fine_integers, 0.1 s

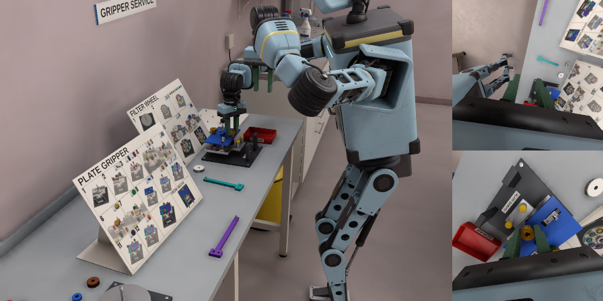R 474 -44 102, 0 0 -100, 76 65 0, 27. L 350 270 392, 0 1 -100, 97 -24 -1, 32. Base. Camera 337 1596 828, 9 -89 -44, -100 -9 -1
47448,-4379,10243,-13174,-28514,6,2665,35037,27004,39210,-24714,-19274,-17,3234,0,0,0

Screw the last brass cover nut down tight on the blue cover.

47457,-4369,10256,-19256,-24815,4,0,35042,27011,39206,-24713,-19275,-19,3234,4,-4,0
